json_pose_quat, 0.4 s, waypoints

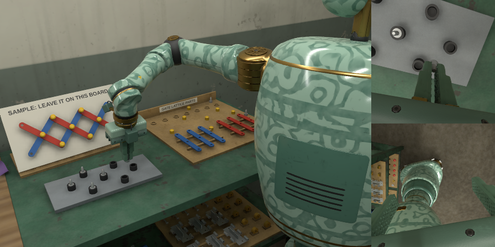R 344 -201 332, 0 0 -100, 0 -100 0, 110. L -148 548 89, 6 15 -99, 93 -37 0, 7. Base. Camera -804 -140 628, 74 53 -42, 57 -82 -3
{"right": {"position": [0.344, -0.201, 0.332], "rotation": [0.000, -1.000, 0.000, 0.001], "gripper": 0.110}, "left": {"position": [-0.148, 0.548, 0.089], "rotation": [0.044, -0.825, -0.559, -0.068], "gripper": 0.007}, "base": [0.000, 0.000, 0.000]}

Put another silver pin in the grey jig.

{"right": {"position": [0.344, -0.201, 0.331]}, "left": {"position": [-0.177, 0.537, 0.063], "rotation": [0.045, -0.824, -0.560, -0.067], "gripper": 0.005}}
